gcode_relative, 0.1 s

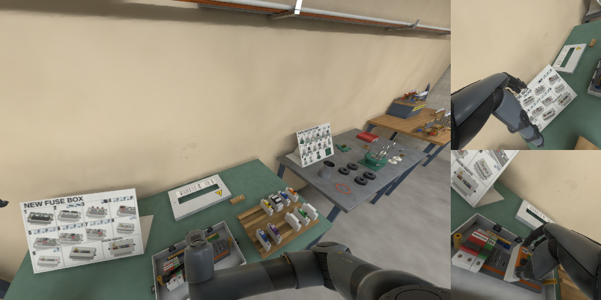R 411 27 961, 0 -1 -100, 100 7 0, 24, tips 16 18 123, 26 72 125, 6 45 64, -14 42 56. L 430 465 1302, 0 0 -100, -97 26 0, 96, tips 17 13 122, 29 -106 123, 6 -107 125, -18 -107 121. Base. Head -14 34. Camera 136 -22 1605, 80 -20 -56, -25 -97 0

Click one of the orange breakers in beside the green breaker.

T1 G91 G1 X-2.5 Y11.8 Z-3.9 A0.0 B0.0 C0.0 S9.0
